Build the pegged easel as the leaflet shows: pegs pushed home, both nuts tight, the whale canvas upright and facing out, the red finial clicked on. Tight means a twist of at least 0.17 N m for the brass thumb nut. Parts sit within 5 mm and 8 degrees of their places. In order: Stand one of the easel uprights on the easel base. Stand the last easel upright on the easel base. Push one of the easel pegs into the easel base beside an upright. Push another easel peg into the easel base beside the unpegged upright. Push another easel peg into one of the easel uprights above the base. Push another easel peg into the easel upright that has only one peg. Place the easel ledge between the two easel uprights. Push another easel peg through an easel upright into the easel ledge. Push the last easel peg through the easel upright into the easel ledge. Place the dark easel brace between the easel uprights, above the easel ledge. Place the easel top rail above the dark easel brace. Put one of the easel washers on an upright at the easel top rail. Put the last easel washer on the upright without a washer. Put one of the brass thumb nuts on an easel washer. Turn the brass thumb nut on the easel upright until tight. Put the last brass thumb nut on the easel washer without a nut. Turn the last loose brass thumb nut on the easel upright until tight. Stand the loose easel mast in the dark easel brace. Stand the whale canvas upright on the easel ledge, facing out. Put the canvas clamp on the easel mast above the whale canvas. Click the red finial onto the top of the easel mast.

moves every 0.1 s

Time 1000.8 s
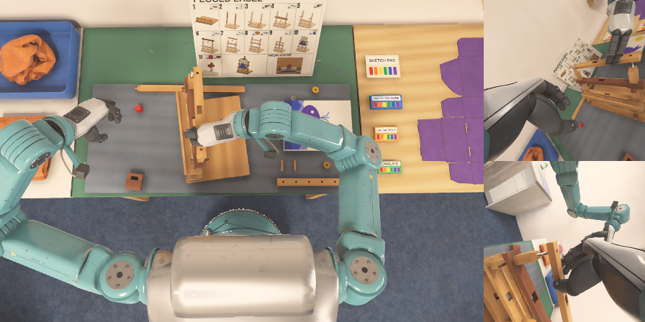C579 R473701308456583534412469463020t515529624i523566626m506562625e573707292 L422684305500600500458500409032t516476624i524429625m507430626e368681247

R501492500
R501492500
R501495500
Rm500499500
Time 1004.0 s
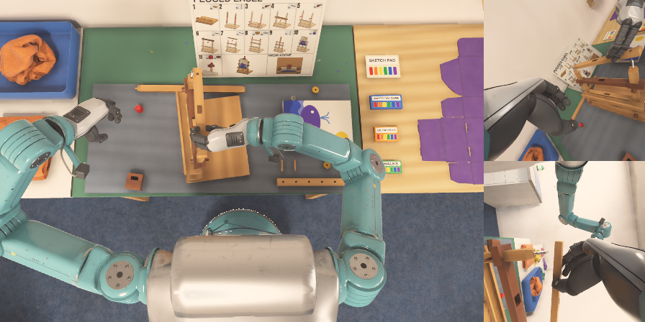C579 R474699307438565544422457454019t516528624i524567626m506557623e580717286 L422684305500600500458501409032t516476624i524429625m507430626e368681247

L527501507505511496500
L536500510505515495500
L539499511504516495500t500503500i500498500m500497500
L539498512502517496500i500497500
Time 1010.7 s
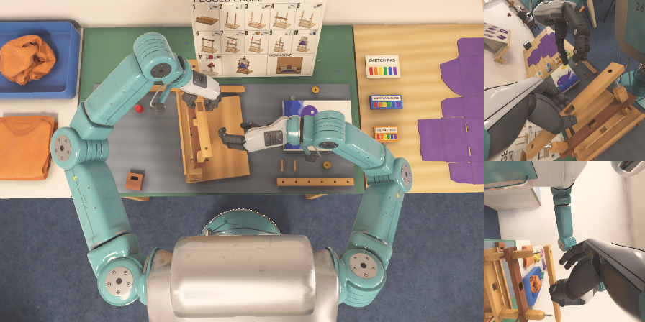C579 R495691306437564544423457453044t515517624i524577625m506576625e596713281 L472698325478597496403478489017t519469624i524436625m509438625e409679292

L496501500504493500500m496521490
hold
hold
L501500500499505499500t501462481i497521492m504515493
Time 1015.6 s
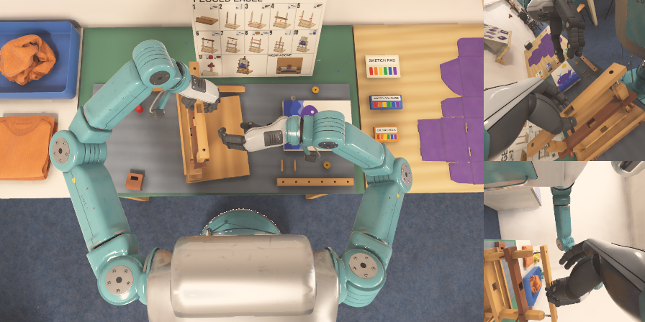C579 R495691306437564544423457453044t515517624i524577625m506576625e596713281 L472701324479598497403478491019t516471624i524437625m506437626e407682291

L498507500
hold
Lt500487497m500506498
hold
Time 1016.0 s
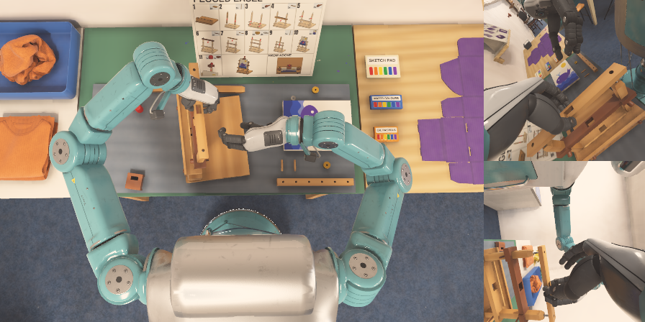C579 R495691306437564544423457453044t515517624i524577625m506576625e596713281 L471703324478598497403478491019t516471624i524437625m507437626e406683291

hold
L499505499
L498511499
L496513499
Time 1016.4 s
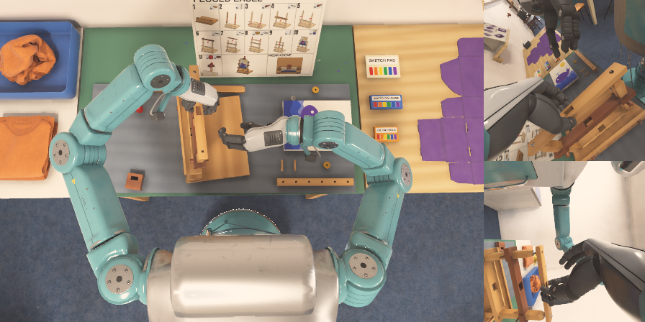C579 R495691306437564544423457453044t515517624i524577625m506576625e596713281 L471706324478598497403478491019t516471624i524437625m507437626e406684290

L497511500
L498507500
L499503500
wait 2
Lt500493498i500503499m499503499
Lt499500500i500501500m500501500
Lt500501500i500499500m500499500
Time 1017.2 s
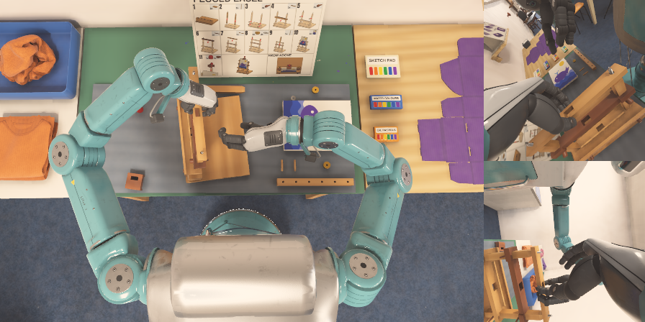C579 R495691306437564544423457453044t515517624i524577625m506576625e596713281 L470708324478598497403478491020t516472625i524436625m506437626e404686289

Lt500501500i500498500m500498500
Lt500502500i500497500m500497500
Lt500503500i500497500m500497500
Lt500504500i500495500m500494500
Lm500495499
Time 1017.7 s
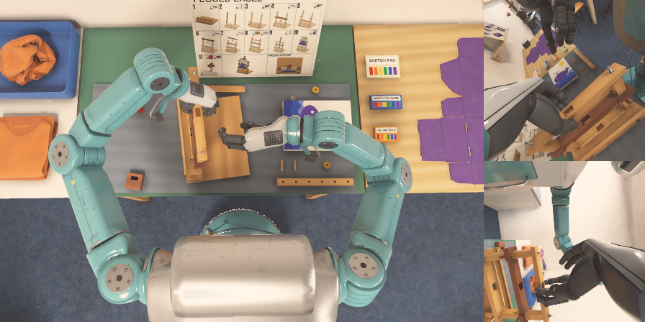C579 R495691306437564544423457453044t515517624i524577625m506576625e596713281 L470708324478598497403478491028t515475625i524432625m507432626e404686289

Li500498500m500497499
hold
R507496501 L501494500
R520489504 L503484500500499500500
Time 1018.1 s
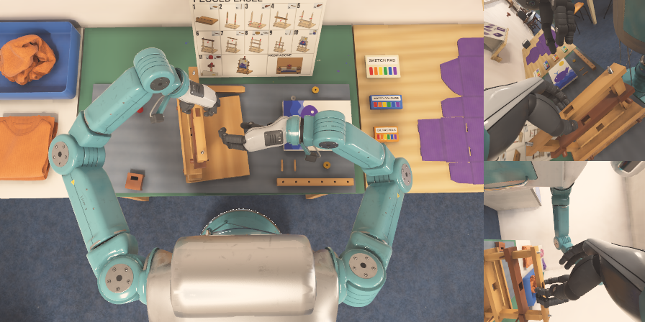C579 R496691306437564544423457453044t515517624i524577625m506576625e596713280 L470708324478598497403478491032t515477625i524430625m507429625e405686289

R533482504 L504479501501495499500
R543478502 L502483501501488497500e495489498
R542477500 L498487502501484496500
R534480498 L494489502501482496500
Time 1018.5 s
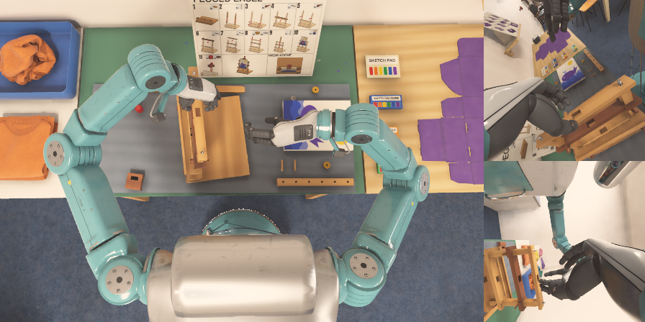C579 R512682307437564544423457453044t515517624i524577625m506576625e606709276 L471700324482598496405481476032t515477625i524430625m507429625e403682289

R522487497 L492489502501482496500
R511494498 L491490501501482496500
L490491501502483497500
L489491501502482497500
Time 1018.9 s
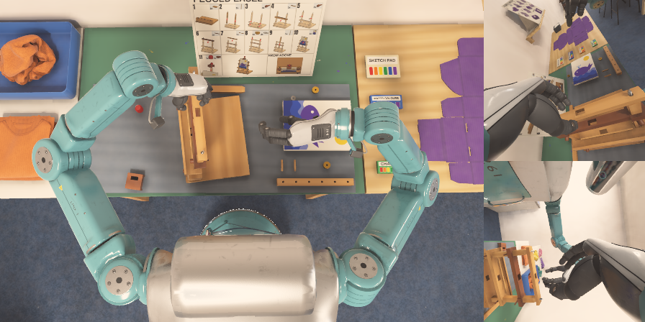C579 R518679306437564544423457453044t515517624i524577625m506576625e609707274 L467696325489599494413487452032t515477625i524430625m507429625e398681286

L488492501502482497500
L488493501502482497500
L488494501502483497500
L488494500503482498500
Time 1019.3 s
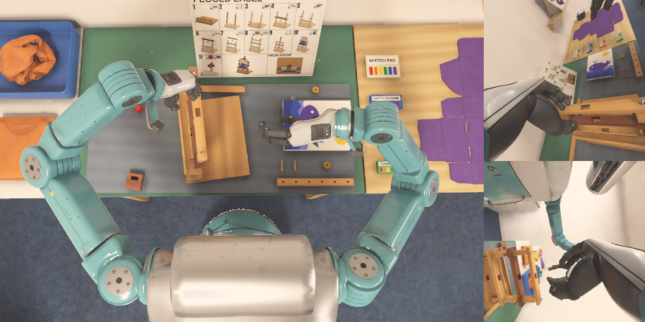C579 R518679306437564544423457453044t515517624i524577625m506576625e609707274 L463693325495600495428492431032t515477625i524430625m507429625e393680282

L488494500503482498500
L488495501503482498500
L488495501503483498500
L489496500502483498500
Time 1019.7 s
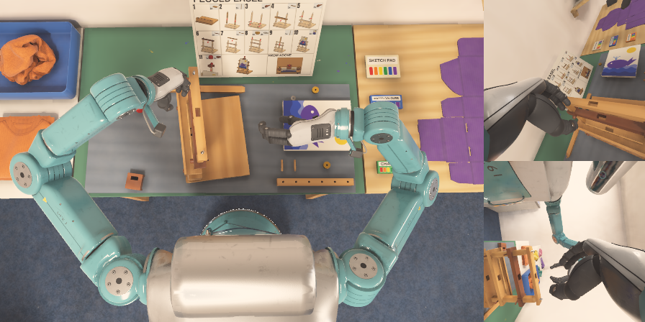C579 R518679306437564544423457453044t515517624i524577625m506576625e609707274 L458691326498600498445497416032t515477625i524430625m507429625e389679279

L492497500502487499500
L496499500
hold
hold
hold
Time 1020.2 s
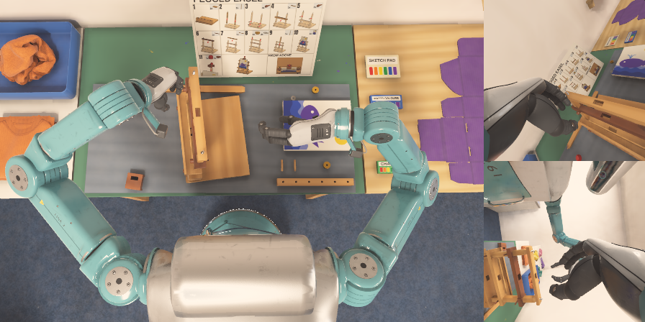C579 R518679306437564544423457453044t515517624i524577625m506576625e609707274 L456690326500600500458500409032t515477625i524430625m507429625e388678278

B500497498
B501488491
B504475481
B506463471
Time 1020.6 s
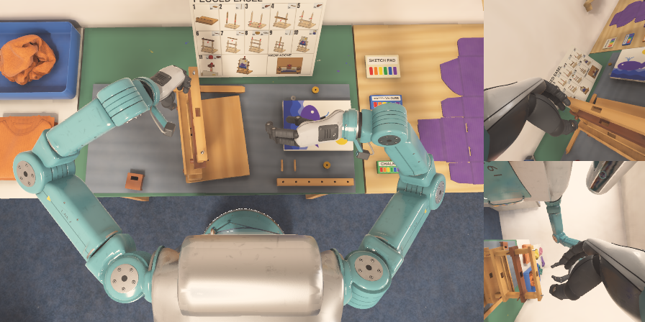C579 R524678306439565546421457456044t515517624i524577625m506576625e616707272 L463690327500600500455500411032t515477625i524430625m507429625e395678282

B507452464
B507445458
B508440454
B508438452
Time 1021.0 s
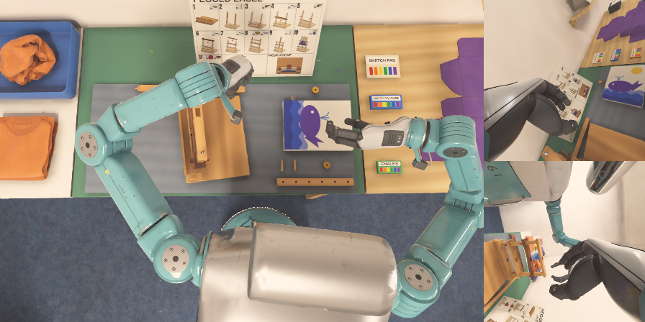C579 R560679305445565553417457466044t515517624i524577625m506576625e646707260 L502690334500600500445500417032t515477625i524430625m507429625e428678297

B508438453
B507442456
B507448461
B506457467
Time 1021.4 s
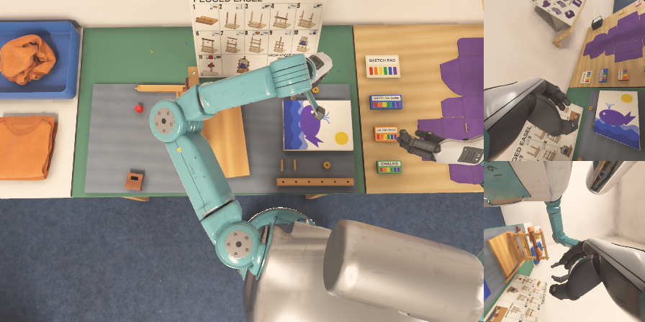C579 R599679298452564560413457477044t515517624i524577625m506576625e677707242 L545690335499600500434499425032t515477625i524430625m507429625e466678308

L498500501 B504468475
B503481485
hold
hold
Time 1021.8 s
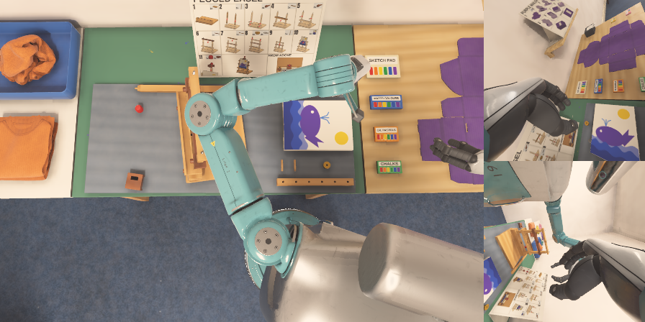C579 R613679294455564562412457481044t515517624i524577625m506576625e688707234 L561690334499600500430499428032t515477625i524430625m507429625e481678311

hold
hold
hold
hold
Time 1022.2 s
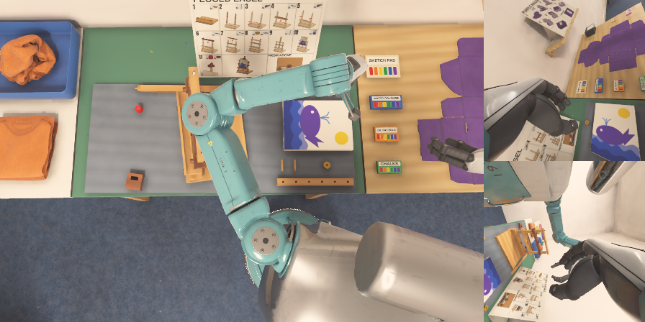C579 R612679295455564562412457481044t515517624i524577625m506576625e688707235 L560690334500600500430500428032t515477625i524430625m507429625e480678311

hold
L507514500498504503500
L516529499496508507500
L523541499495511510500
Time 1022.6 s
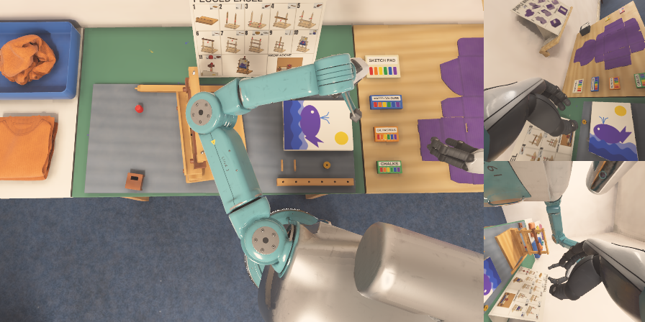C579 R612679295455564562412457481044t515517624i524577625m506576625e688707235 L562694334497600498428496431032t515477625i524430625m507429625e483680312

L526545499495512511500
L528546498494513511500
L529545497494513512500
L529544497495512512500
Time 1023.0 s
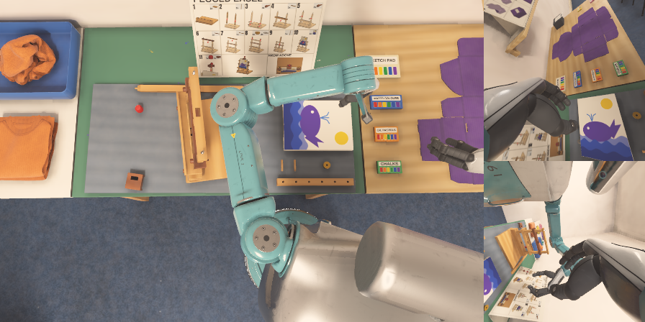C579 R612679295456565562412457482044t515517624i524577625m506576625e688707235 L574714333477597491418476448032t515477625i524430625m507429625e497686316

L528544497495512512500
L527543496495512512500
L526543494495512512500
L525542494496512512500
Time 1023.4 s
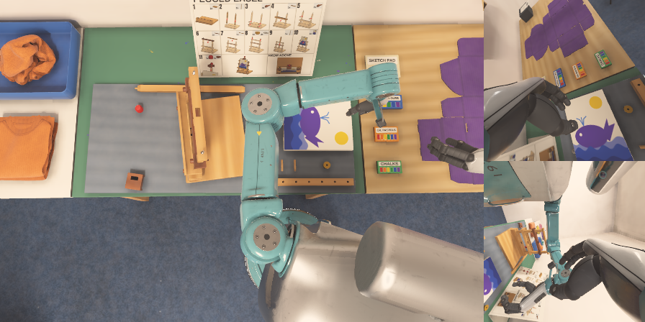C579 R612679295456565562412457482044t515517624i524577625m506576625e688707235 L584733331458590489417457465032t515477625i524430625m507429625e514692317

L523542494496512513500e543508494
L522542493496512513500
L520541492496512512500
L517541491495512512500
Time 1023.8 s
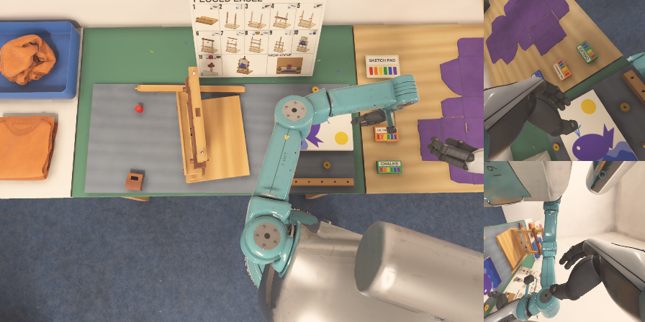C579 R612679295455565562412457482044t515517624i524577625m506576625e688707235 L593750328440580493422440483032t515477625i524430625m507429625e533696313

L514541492496512513500
L510537493497511512500
L507531495497509510500
L503519498
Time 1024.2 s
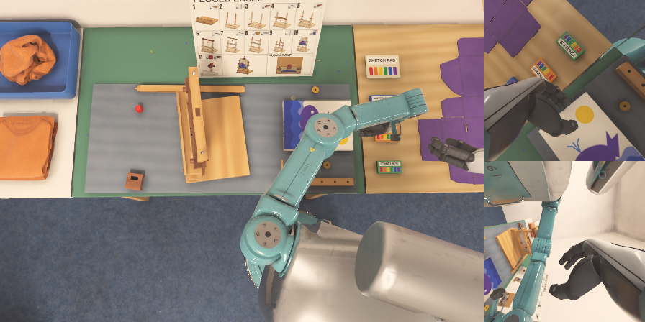C579 R612679295455565562412457482044t515517624i524577625m506576625e688707235 L597765325427568498432427498032t515477625i524430625m507429625e551701303

L501507499500502501500
hold
hold
hold
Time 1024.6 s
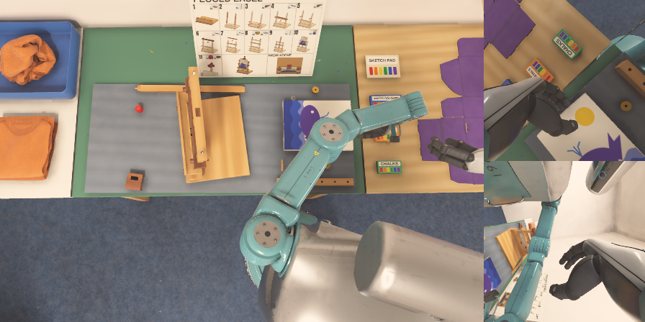C579 R612679295455564562412457481044t515517624i524577625m506576625e688707235 L597766325426567500433426500032t515477625i524430625m507429625e552702301

hold
hold
L499500501
hold
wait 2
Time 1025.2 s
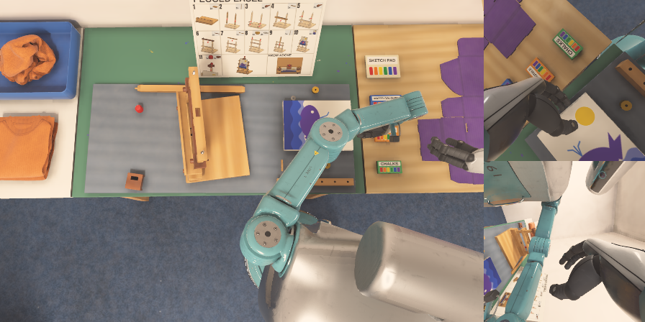C579 R612679295455564562412457481044t515517624i524577625m506576625e688707235 L597766325426567500433426500032t515477625i524430625m507429625e552702302

L501511498
L501522497500500501500
L501526497
L500523499
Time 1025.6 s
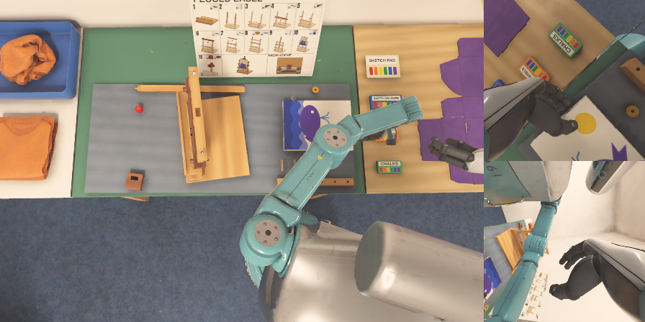C579 R612679295455564562412457481044t515517624i524577625m506576625e688707235 L597773325425567499433425500032t515477625i524430625m507429625e555705298

L493515500
L486507500
L482503500
L483500500
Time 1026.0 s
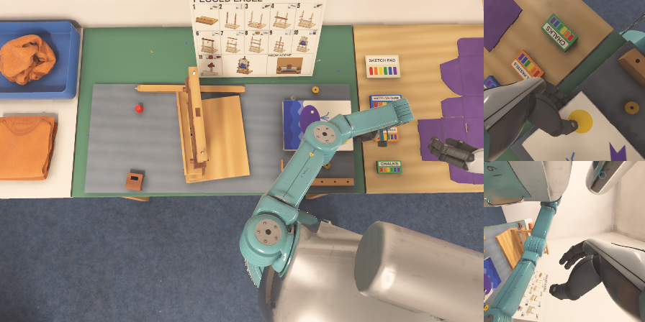C579 R612679295455564562412457481044t515517624i524577625m506576625e688707235 L593777325426567500433426500032t515477625i524430625m507430625e550708301

L486493500e481496512
L487486500
L492475500
L494467500
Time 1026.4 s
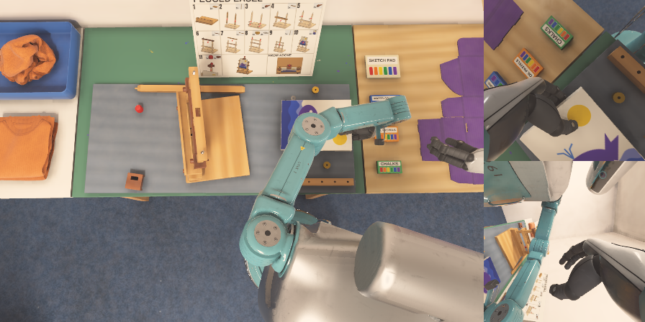C579 R612679295455564562412457481044t515517624i524577625m506576625e688707235 L588770325426567500433426499033t515477625i524430625m507429625e542705306

L492463500
L488463500
L485464500
L483465500m500501500
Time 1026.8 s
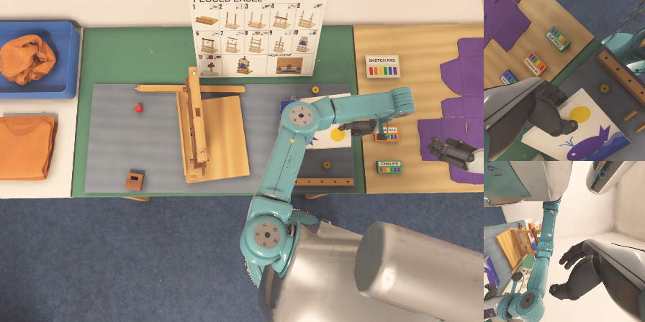C579 R612679295455564562412457481044t515517624i524577625m506576625e688707235 L583755325426567500433426499033t515477625i524430625m507429625e535699311

L481466500e478482511
L478468500499499500500e475477511
L474470500499500496500e466476511
L471472500500500492500
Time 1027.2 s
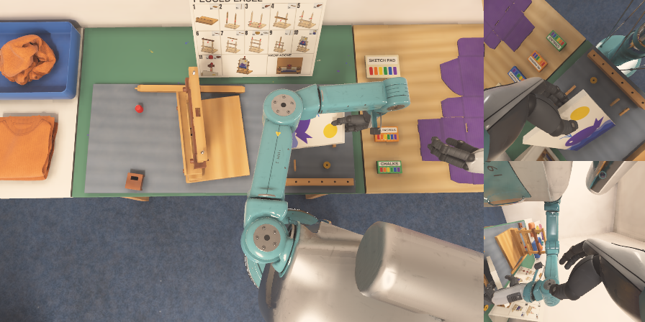C579 R612679295455564562412457481044t515517624i524577625m506576625e688707235 L573741325429570500430429500033t515477625i524430625m507429625e523691316

L469474500500500487500
L467477500499499484500m499501500
L465480500499499482500
L464484499500500482500
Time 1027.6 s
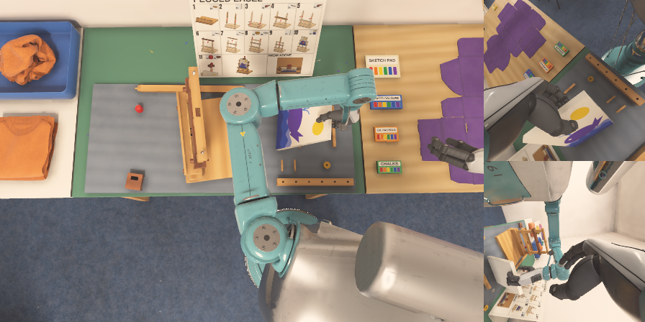C579 R612679295455564562412457481044t515517624i524577625m506576625e688707235 L560733325447585500415447499033t515477625i524430625m506429625e499688316

L466487499500500483500m500501500
L469490500500500485500
L473492500499500487500
L476495500499500489500
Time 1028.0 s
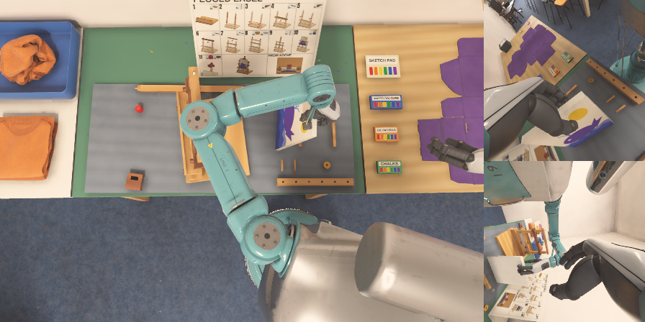C579 R612679295455564562412457481044t515517624i524577625m506576625e688707235 L548729324467594500406467500032t515477625i524430625m506430626e477689309

L485497500500500493500
hold
hold
hold
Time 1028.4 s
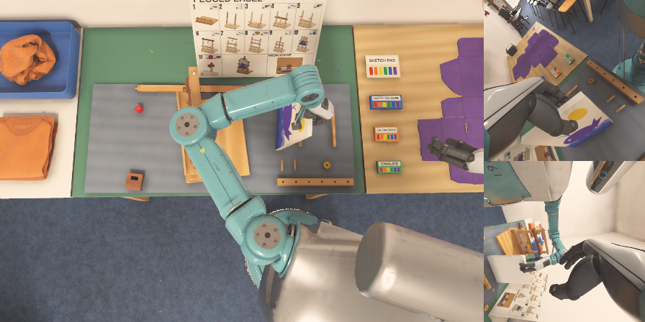C579 R612679295455564562412457481044t515517624i524577625m506576625e688707235 L546729324471596500404471500032t515477625i524430625m506430626e471689305

Lm501500500
hold
Le499494500
Le497486500
Le497482500
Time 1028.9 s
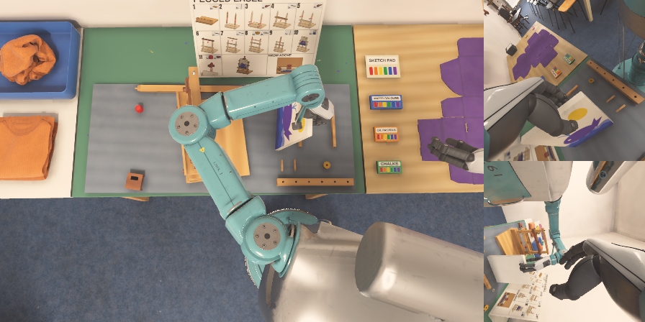C579 R612679295455564562412457481044t515517624i524577625m506576625e688707235 L546729324470596500404470500032t515477625i524430625m507430626e470687305

L500500500499500500500e498481500
Le497482499
hold
L499500500
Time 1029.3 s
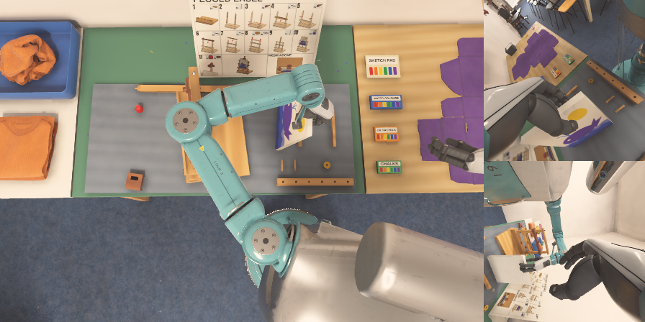C579 R612679295455564562412457481044t515517624i524577625m506576625e688707235 L546729324470596500404470500032t515477625i524430625m507430626e470680305

hold
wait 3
Rt500495501i499507501m499492497
Rt500485502i496517502m499475482
Rt500476500i495521500m499471466
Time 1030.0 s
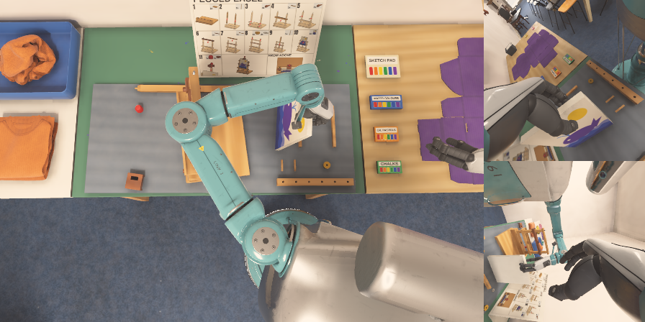C579 R612679295455564562412457481048t515512625i523584627m506566620e688707235 L546729324470596500404470500032t515477625i524430625m507430626e469680305

Rt500476497i494522497m500477456
Ri494513497m501490470
Rt500492498i496507498m501497484
Rm501499494
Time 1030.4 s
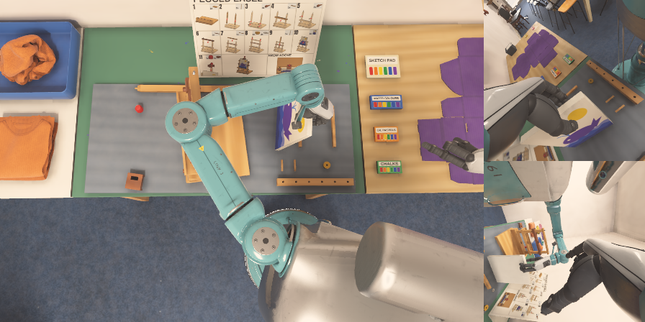C579 R612679295455564562412457481071t515488623i516605624m506544578e688707235 L546729324470596500404470500032t515477625i524430625m507430626e469680305

hold
Rm500500498
R496502504498502500500t500505501i500496501 L498500500500500499500
R486507512493506499500t500510502i500490502 L491499501500500495500
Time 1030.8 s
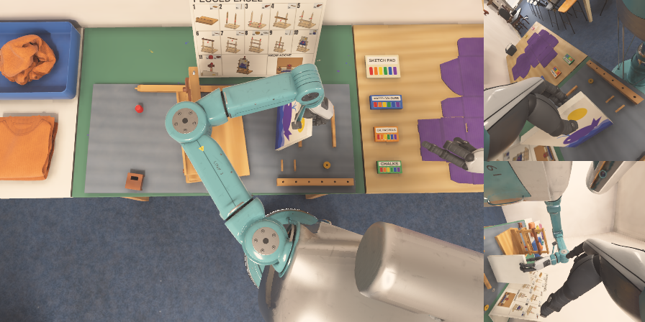C579 R612679295456565562412457483070t515488623i515604624m506543574e688707235 L546729324471596500404471500032t515477625i524430625m507430626e469680305

R476513521489510498500t500512501i500489501 L484498501500500493500
R470518526487512498500t500512500i500487497 L481498501499499492500
R469521527486513498500t500511495i500489492 L482498501499500491500
R470524528486514499500t500511488i500488485 L483497501500500491500
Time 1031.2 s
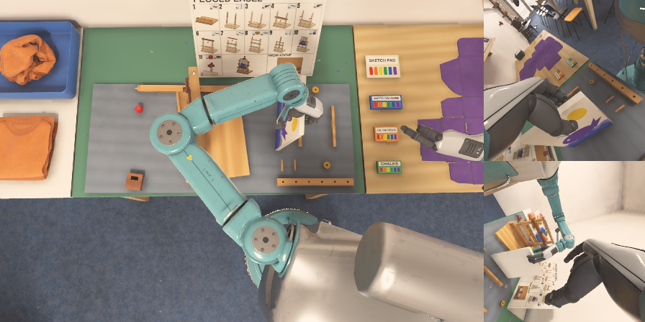C579 R601686305467577555409458504046t515504624i515587622m506543574e683703246 L539728325482598499402482500032t515477625i524430625m507430626e460682298

R470526528487515499500t501512483i501489485 L485498501500500493500
R470529527487515499500t501509486i501490490 L491499501
R471532526487515499500t501511492i501490496
R473536526487515499500t501511497i501494499
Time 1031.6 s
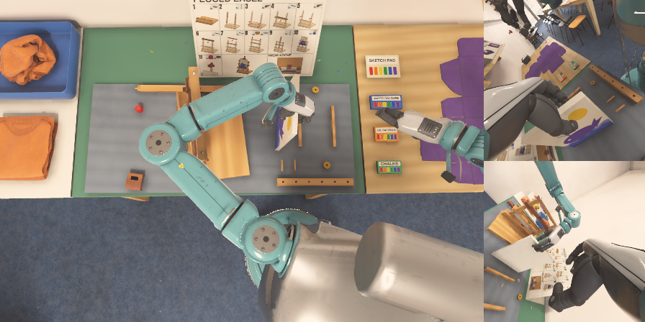C579 R589699316479587544412463531026t516517607i516574608m506543574e672703257 L535727325488599499401488500032t515477625i524430625m507430626e456682294

R474538525488515499500t500505499i500495500
R475540523489516499500i500497500
R476542522489516500500t500499500i500498500
R477545521489516500500t500501500
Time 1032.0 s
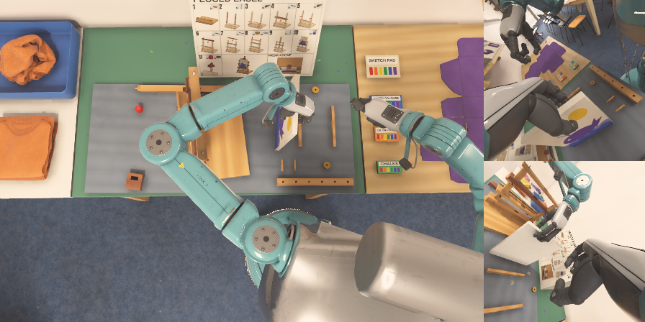C579 R579715325488594532422471555018t517523606i517568608m506543574e660708264 L535727325488599499401488500032t515477625i524430625m507430626e456682294

R479548520489517500500t500501500
R480549518490517499500t500503499i501496499m500500499
R481550516491517499500t500502500i500499500m500501500
R482552515491518500500t500503499i500497499m500500499
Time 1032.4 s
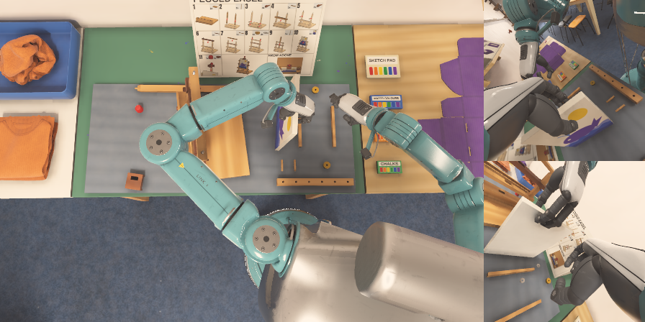C579 R571735333495598520437482575015t517525606i518566607m506543574e646714267 L535727325488599499401488500032t515477625i524430625m507430626e456682294

R482554514491518500500t500501500i499502500m500500501e467514501
R483554513492518500500e471503505
R484555513493518500500e472495507
R485555512493518500500e468492508
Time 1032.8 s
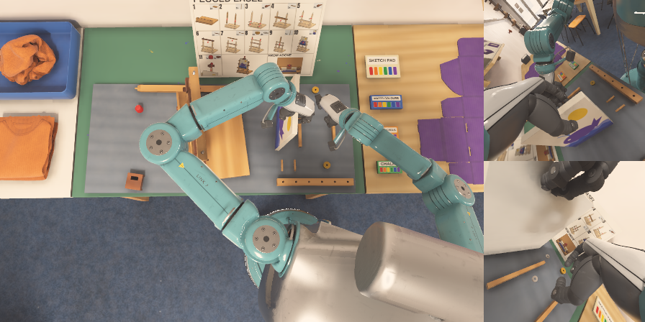C579 R564758338499600508458492591015t517526606i517568607m506543574e633716268 L536727325488599499401488500032t515477625i524430625m507430626e456682294

R487552510494518500500e465495505
R490544508495516500500e464501500
R493533505497511500500e470504497
R497517502498506500500
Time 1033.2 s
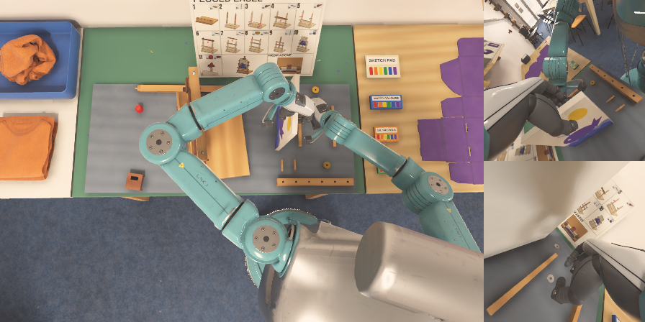C579 R560776341500600500479500598015t517526606i517568607m506543574e619716269 L535727325488599499401488500032t515477625i524430625m507430626e456682294

hold
R500501500
hold
hold
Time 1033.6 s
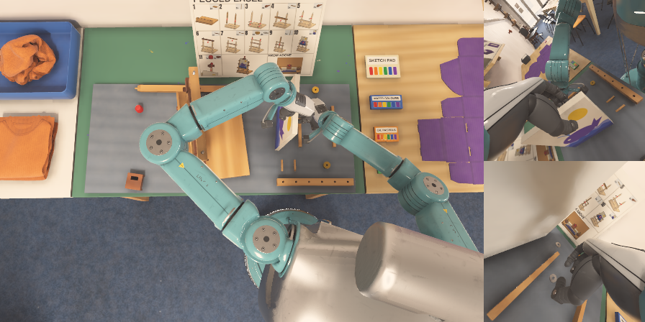C579 R559777341500600500481500598015t517526606i517568607m506543574e618716269 L536727325488599499401488500032t515477625i524430625m507430626e456682294

R500506499501500500500
R501514498
R502517499
R501514500
